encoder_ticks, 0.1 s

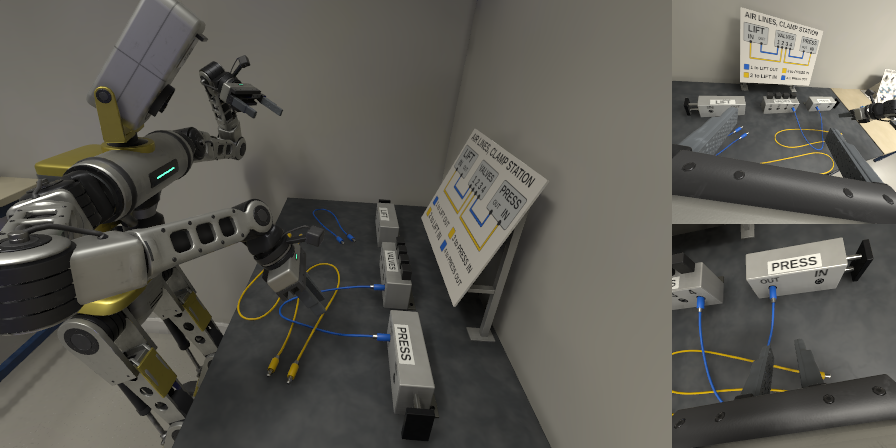R joints 107 56 -108 122 -115 64 64, 487 -195 142, 56 8 -82, 15 -99 0, 28. L joints 14 71 67 142 -69 94 35, 268 287 401, 84 -38 -38, -38 -92 8, 110. Torso joints 402. Base. Camera 547 -722 581, -6 89 -45, 99 9 5
3268,2687,815,3432,739,2774,2780,28,2209,2857,2808,3660,1268,3120,2442,110,402,0,0,2048

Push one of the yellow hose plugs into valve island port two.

3275,2701,819,3446,754,2781,2770,28,2209,2857,2808,3660,1267,3120,2442,110,402,0,0,2048
